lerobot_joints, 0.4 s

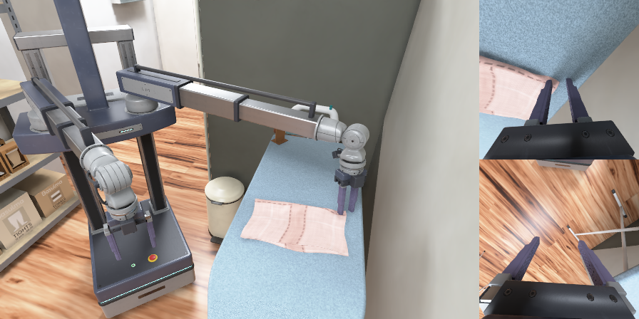R joints -15 111 146 0 -90 15, 684 5 891, 0 0 -100, 0 100 0, 80. L joints 31 225 238 6 -83 -40, 826 610 894, 16 -3 -99, 15 99 0, 28. Torso joints 640. Camera 1253 26 1509, -74 38 -56, 45 89 0
{"right_j1.pos": -15.4, "right_j2.pos": 111.0, "right_j3.pos": 146.3, "right_j4.pos": 0.0, "right_j5.pos": -90.1, "right_j6.pos": 15.4, "right_grip.pos": 100, "left_j1.pos": 31.1, "left_j2.pos": 224.9, "left_j3.pos": 238.1, "left_j4.pos": 5.9, "left_j5.pos": -83.1, "left_j6.pos": -40.3, "left_grip.pos": 35, "t1.pos": 639.8}

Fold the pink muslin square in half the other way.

{"right_j1.pos": -15.4, "right_j2.pos": 111.2, "right_j3.pos": 146.5, "right_j4.pos": 0.0, "right_j5.pos": -90.1, "right_j6.pos": 15.4, "right_grip.pos": 100, "left_j1.pos": 31.0, "left_j2.pos": 224.0, "left_j3.pos": 237.2, "left_j4.pos": 5.6, "left_j5.pos": -82.7, "left_j6.pos": -40.2, "left_grip.pos": 0, "t1.pos": 639.5}
